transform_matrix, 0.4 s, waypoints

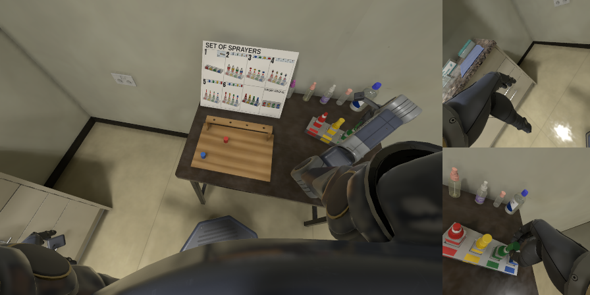R 387 -660 147, 1 -2 -100, 56 -82 3, 14, tips 15 33 124, 24 62 125, 6 61 125, -10 43 55, -22 42 51. L 180 430 164, 0 0 -100, -77 -64 0, 96, tips 15 12 123, 21 -106 124, 4 -106 125, -13 -107 122, -28 -104 102. Base. Camera 95 -15 743, 46 -10 -88, -21 -98 0
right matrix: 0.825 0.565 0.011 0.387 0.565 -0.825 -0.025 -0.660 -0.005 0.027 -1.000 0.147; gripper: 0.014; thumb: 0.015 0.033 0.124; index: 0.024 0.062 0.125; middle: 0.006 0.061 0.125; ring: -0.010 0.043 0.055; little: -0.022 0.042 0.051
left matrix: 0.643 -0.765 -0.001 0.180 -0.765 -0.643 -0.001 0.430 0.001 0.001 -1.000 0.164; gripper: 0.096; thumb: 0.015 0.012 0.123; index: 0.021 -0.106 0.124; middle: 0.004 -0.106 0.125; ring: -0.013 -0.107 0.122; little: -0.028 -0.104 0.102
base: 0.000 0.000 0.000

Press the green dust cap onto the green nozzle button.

right matrix: 0.825 0.564 0.015 0.388 0.565 -0.825 -0.024 -0.660 -0.001 0.028 -1.000 0.136; gripper: 0.000; thumb: 0.016 0.050 0.118; index: 0.022 0.053 0.122; middle: 0.006 0.052 0.121; ring: -0.011 0.043 0.055; little: -0.021 0.042 0.051
left matrix: 0.644 -0.765 0.000 0.180 -0.765 -0.644 -0.002 0.430 0.001 0.001 -1.000 0.165
